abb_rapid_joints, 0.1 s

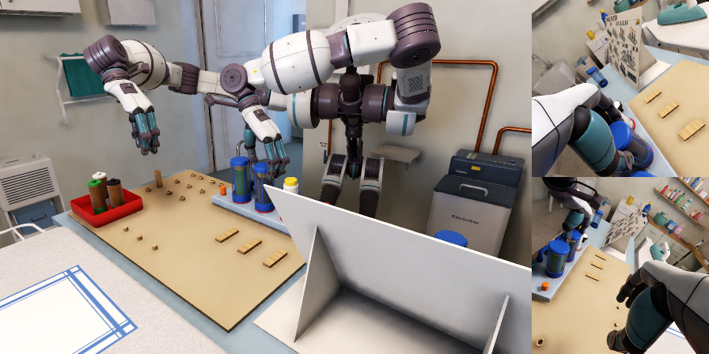R joints -28 118 78 77 126 -77 -47, 791 -435 231, 0 0 -100, 47 88 1, 55, tips 21 21 153, 30 96 155, 6 95 155. L joints 157 1 -108 91 101 -105 146, 685 -137 157, 0 1 -100, -43 -90 -1, 47, tips 22 -24 153, 29 -93 154, 6 -91 154. Torso joints 280. Base. Camera 1444 192 479, -85 -36 -38, -38 92 -2
T_ROB_R: MoveAbsJ [-28.3,117.5,77.8,77.0,126.3,-77.2,-47.4], vmax, fine, tool0;
T_ROB_R: g_MoveTo 54.6;
T_ROB_R: Set_thumb [21.2,20.6,153.1];
T_ROB_R: Set_index [30.3,95.8,154.7];
T_ROB_R: Set_middle [6.0,95.4,154.6];
T_ROB_L: MoveAbsJ [156.7,1.0,-108.2,91.2,100.7,-105.4,145.5], vmax, fine, tool0;
T_ROB_L: g_MoveTo 47.4;
T_ROB_L: Set_thumb [21.8,-24.1,153.1];
T_ROB_L: Set_index [29.4,-92.7,154.4];
T_ROB_L: Set_middle [5.5,-91.0,154.3];
Set_torso [279.8];
Set_base [0.0,0.0,0.0];

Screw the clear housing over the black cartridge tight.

T_ROB_R: MoveAbsJ [-28.4,117.5,77.8,77.0,126.3,-77.1,-47.5], vmax, fine, tool0;
T_ROB_R: g_MoveTo 54.7;
T_ROB_R: Set_thumb [21.3,19.7,153.1];
T_ROB_R: Set_middle [6.0,94.9,154.6];
T_ROB_L: MoveAbsJ [155.9,4.6,-106.2,97.0,92.6,-101.0,134.7], vmax, fine, tool0;
T_ROB_L: g_MoveTo 32.5;
T_ROB_L: Set_thumb [23.7,-51.8,146.9];
T_ROB_L: Set_index [29.0,-73.8,150.4];
T_ROB_L: Set_middle [6.3,-81.4,151.9];
Set_torso [281.1];
